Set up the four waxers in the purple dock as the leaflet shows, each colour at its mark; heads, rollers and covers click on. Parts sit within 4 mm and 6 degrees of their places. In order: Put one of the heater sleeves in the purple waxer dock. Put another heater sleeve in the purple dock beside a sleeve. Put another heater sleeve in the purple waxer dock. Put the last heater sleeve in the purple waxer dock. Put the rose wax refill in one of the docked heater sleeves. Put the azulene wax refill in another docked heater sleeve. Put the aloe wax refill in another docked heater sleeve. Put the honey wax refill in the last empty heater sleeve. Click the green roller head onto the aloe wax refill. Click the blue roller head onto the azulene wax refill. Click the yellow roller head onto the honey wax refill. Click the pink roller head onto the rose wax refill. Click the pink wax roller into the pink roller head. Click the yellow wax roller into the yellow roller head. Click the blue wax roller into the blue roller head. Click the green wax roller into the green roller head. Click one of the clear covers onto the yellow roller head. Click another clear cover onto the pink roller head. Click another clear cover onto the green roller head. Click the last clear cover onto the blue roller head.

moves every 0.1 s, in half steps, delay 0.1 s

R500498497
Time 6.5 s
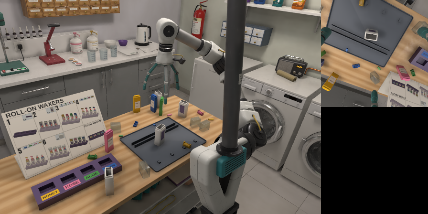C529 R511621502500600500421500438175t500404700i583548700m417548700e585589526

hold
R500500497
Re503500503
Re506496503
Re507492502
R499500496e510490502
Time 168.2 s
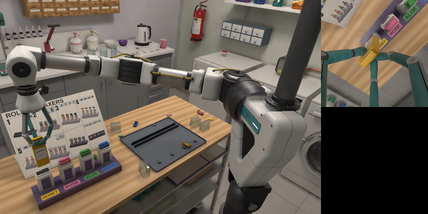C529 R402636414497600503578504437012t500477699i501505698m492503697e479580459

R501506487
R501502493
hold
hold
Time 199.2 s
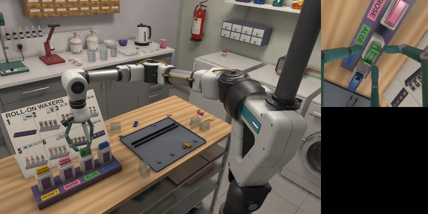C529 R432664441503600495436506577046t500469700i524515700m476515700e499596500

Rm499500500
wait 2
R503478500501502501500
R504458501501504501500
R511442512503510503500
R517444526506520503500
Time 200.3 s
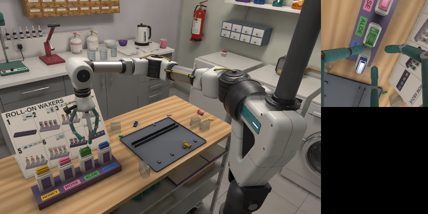C529 R435653448500600499450501587046t500470699i525515700m475515699e503591506

R540500569501542499500
R542502570500542500500
R543504569500542500500
R543504569500542500500
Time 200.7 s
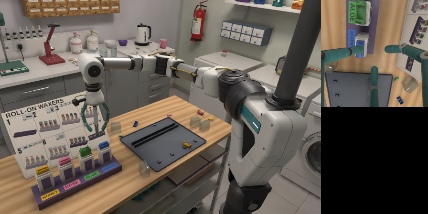C529 R442653461500600500474500597046t500470699i525515700m475515699e512591515

R543504569500542500500
R542506567500540500500
R543506569499540499500
R543504569499542499500
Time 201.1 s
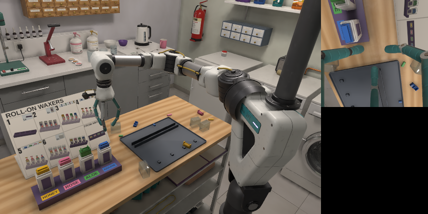C529 R449654473499600500500500600046t500470699i525515700m475515699e524590523

R543504569501542499500
R542504567501542499500
R542504567500540500500
R542504567500542500500
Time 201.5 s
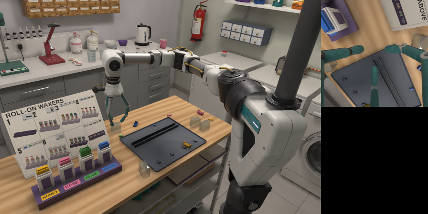C529 R456656486500600500526500596046t500470699i525515700m475515699e535588529

R543502569500542500500
R540504569500542500500
R536508565500540500500
R532512564500540500500
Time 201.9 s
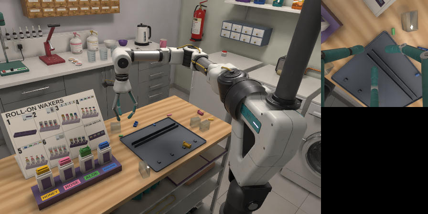C529 R463657499499600500551501586046t500470699i525515700m475515699e547585534

R524516557500542500500
R518520554501542499500
R512522549500542500500
R512526549500542500500
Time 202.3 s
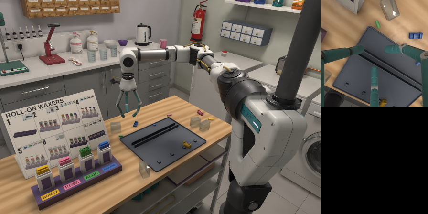C529 R467660511499600500571501570046t500470699i525515700m475515699e554583536

R512526549501542501500
R512526549501540501500
R512526549501540501500
R512526549500542500500
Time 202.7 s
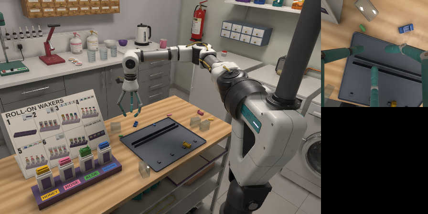C529 R469665520499600500587501549046t500470699i525515700m475515699e558582536

R512526549500542500500
R512526549500542500500
R512524549500542500500
R512524549501542501500
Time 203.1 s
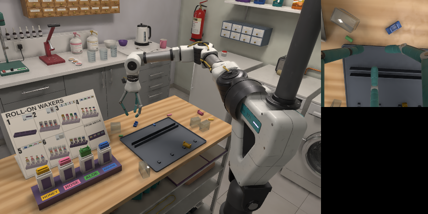C529 R471670530500600500597500525046t500470699i525515700m475515699e560581537

R512526549501540501500
R511526548501540501500
R511532545500536500500
R511538539500532500500
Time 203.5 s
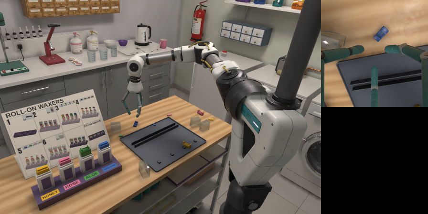C529 R473676539499600500600501499046t500470699i525515700m475515699e561580537

R510542528500524500500
R507540519501516501500
R506532511501510501500
R505522507
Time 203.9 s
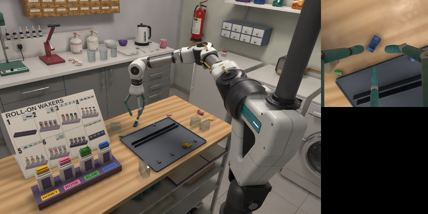C529 R474683545500600500598500482046t500470699i525515700m475515699e560581537

R504512501
R503506500500502500500
hold
hold
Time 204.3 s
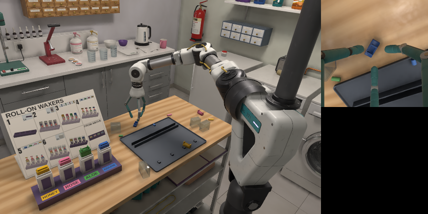C529 R475687547499600500598501480046t500470699i525515700m475515699e559582537

hold
R503498497
R503502497
R503506497
R501508496
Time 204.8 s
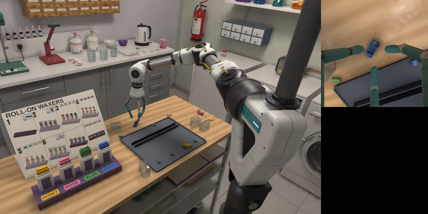C529 R475688547500600500598500479046t500470699i525515700m475515699e559582537

R501508496500498500500
R501508496
R501510496
R501510496
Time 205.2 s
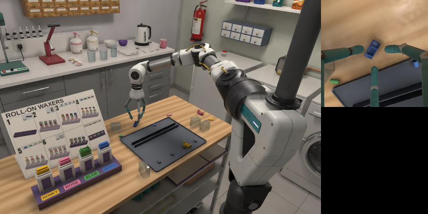C529 R474690546500600500598500480046t500470699i525515700m475515699e558583536

R503510497
R503508497
R504508498
R503508497
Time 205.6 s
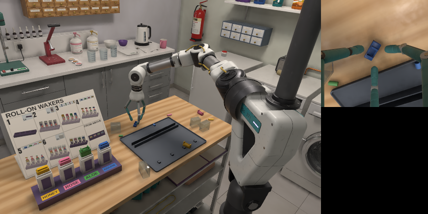C529 R474692546500600500598500480046t500470699i525515700m475515699e558583536

R501508499
R501508499
R501508499
R503510497
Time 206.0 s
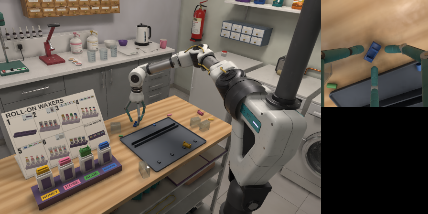C529 R474694546500600500598500480046t500470699i525515700m475515699e557584536

R503510497
R503508497
R503508497
R503506497
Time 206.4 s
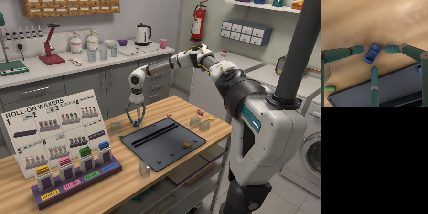C529 R474696546500600500598500480046t500470699i525515700m475515699e556585536

R503504497
R503502497
hold
R503502497
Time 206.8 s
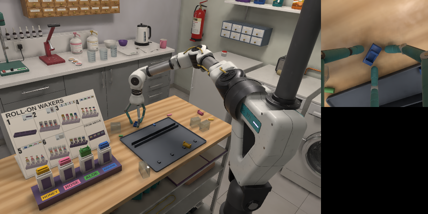C529 R474698546500600500598500480046t500470699i525515700m475515699e556585536

hold
R503502497
R501500499
hold
